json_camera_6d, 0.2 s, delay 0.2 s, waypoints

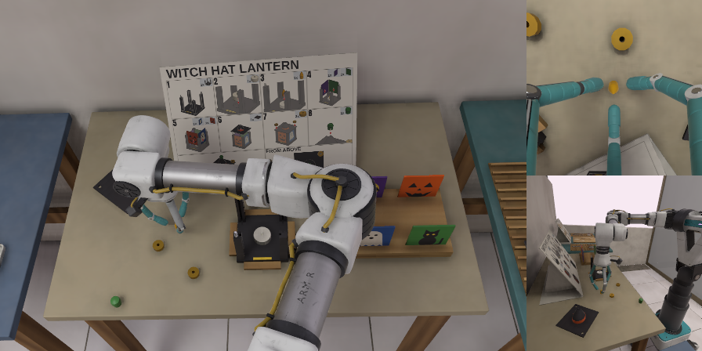R -196 102 1161, 5 55 83, -50 -71 50, 32, tips 0 -21 200, 20 12 199, -20 11 199. Base. Camera 1048, -4 -55 -83
{"arm": {"position": [-0.196, 0.102, 1.161], "rotation": [-0.865, 0.438, -0.245, -0.500, -0.708, 0.500], "gripper": 0.032, "thumb": [0.000, -0.021, 0.200], "index": [0.020, 0.012, 0.199], "middle": [-0.020, 0.011, 0.199]}, "base": [0.000, 0.000, 0.000]}

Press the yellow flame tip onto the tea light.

{"arm": {"position": [-0.196, 0.111, 1.175], "rotation": [-0.865, 0.439, -0.243, -0.500, -0.706, 0.502], "gripper": 0.023, "thumb": [0.000, -0.018, 0.199], "index": [0.017, 0.010, 0.198], "middle": [-0.016, 0.009, 0.199]}, "base": [0.000, 0.001, 0.000]}
